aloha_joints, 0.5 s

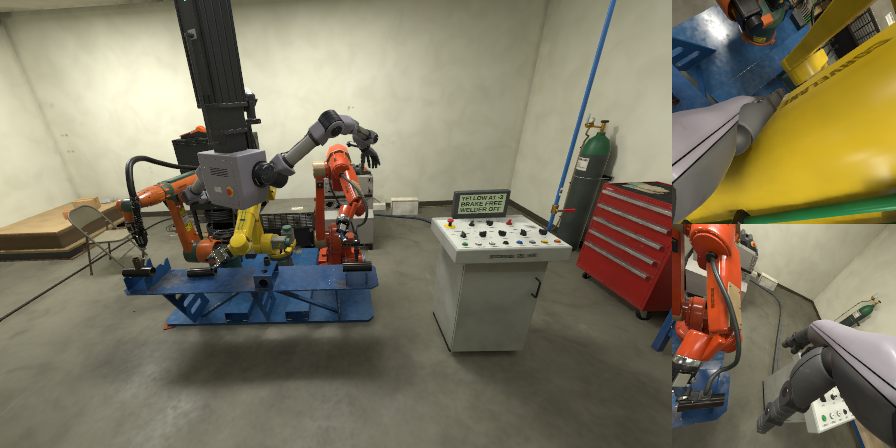R joints -28 138 82 -33 32 170, 591 -422 1378, 0 0 -100, 100 0 0, 96, tips 15 -12 123, 26 105 124, 5 106 125, -16 106 122, -40 102 103. L joints -9 55 89 71 -49 107, 473 537 1003, 61 -67 -42, -7 -58 81, 27, tips 56 -104 74, 30 -142 99, 5 -150 106, -20 -145 98, -44 -122 86. Torso joints 624. Base. Camera -887 -1141 1744, 77 50 -40, 52 -85 -5
[-0.153, 0.964, 1.547, 1.237, -0.855, 1.872, 0.28, 0.056, -0.104, 0.074, 0.030, -0.142, 0.099, 0.005, -0.150, 0.106, -0.020, -0.145, 0.098, -0.044, -0.122, 0.086, -0.484, 2.415, 1.426, -0.567, 0.556, 2.960, 1.00, 0.015, -0.012, 0.123, 0.026, 0.105, 0.124, 0.005, 0.106, 0.125, -0.016, 0.106, 0.122, -0.040, 0.102, 0.103, 0.624, 0.000, 0.000, 0.000]

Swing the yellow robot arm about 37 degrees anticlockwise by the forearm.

[-0.116, 0.906, 1.572, 1.150, -0.901, 1.895, 0.30, 0.058, -0.103, 0.075, 0.030, -0.144, 0.096, 0.005, -0.153, 0.102, -0.021, -0.144, 0.098, -0.044, -0.123, 0.085, -0.484, 2.415, 1.426, -0.567, 0.556, 2.960, 1.00, 0.015, -0.012, 0.123, 0.026, 0.105, 0.124, 0.005, 0.106, 0.125, -0.016, 0.106, 0.122, -0.040, 0.102, 0.103, 0.624, 0.000, 0.000, 0.000]
